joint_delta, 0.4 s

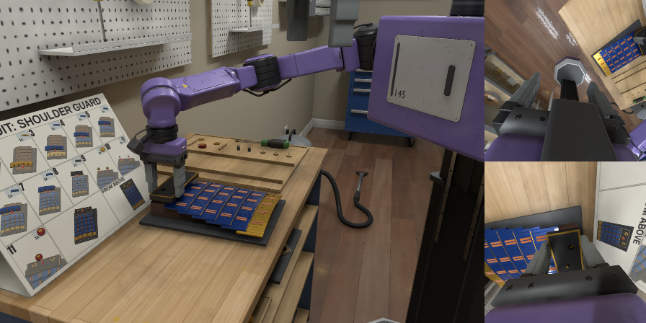R joints 73 30 103 62 40 107 -55, 628 -220 75, 0 -1 -100, 79 -61 1, 58. L joints 165 7 22 85 19 -102 53, 484 157 434, 0 0 -100, 0 -100 0, 94. Torso joints 740. Base. Camera 762 610 462, -34 -87 -36, -93 36 1

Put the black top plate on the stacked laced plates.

R494501502500501493503488 L500500500501500500500500 B500500500
